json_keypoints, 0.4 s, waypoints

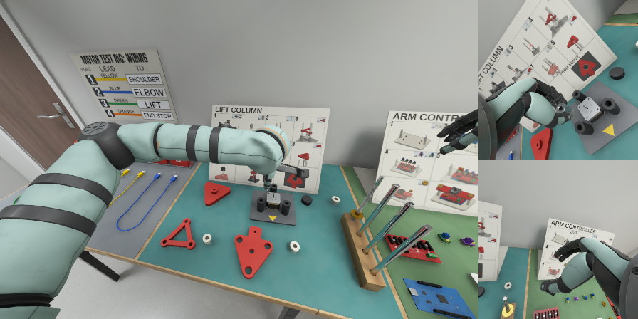R 529 -300 293, 21 33 -92, 84 -54 0, 50, tips 13 8 104, 20 71 105, 5 71 105. L 536 29 123, -1 0 -100, -100 -6 1, 12, tips 13 -25 104, 21 -49 106, 5 -49 106. Base. Camera 191 19 464, 77 20 -60, 22 -97 -5
{"right": {"points": [503.8, -339.2, 403.6, 499.4, -280.7, 293.1, 558.4, -318.8, 293.0], "thumb": [12.6, 8.0, 104.4], "index": [19.7, 70.6, 105.1], "middle": [5.3, 71.0, 104.7]}, "left": {"points": [537.0, 28.5, 243.2, 520.0, 27.7, 123.3, 552.2, 29.8, 123.1], "thumb": [13.0, -24.5, 104.3], "index": [20.9, -49.5, 105.5], "middle": [5.2, -49.3, 105.5]}, "base": [0.0, 0.0, 0.000]}

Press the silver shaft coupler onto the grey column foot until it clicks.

{"right": {"points": [503.7, -339.0, 403.7, 499.1, -280.3, 293.3, 558.6, -318.7, 293.1], "index": [19.7, 70.8, 105.1]}, "left": {"points": [540.5, 4.3, 229.3, 530.1, 3.7, 109.4, 550.0, 4.9, 109.3], "thumb": [14.1, -36.4, 100.9], "index": [19.3, -43.5, 103.4], "middle": [5.2, -43.6, 102.8]}, "base": [0.3, 0.1, 0.000]}
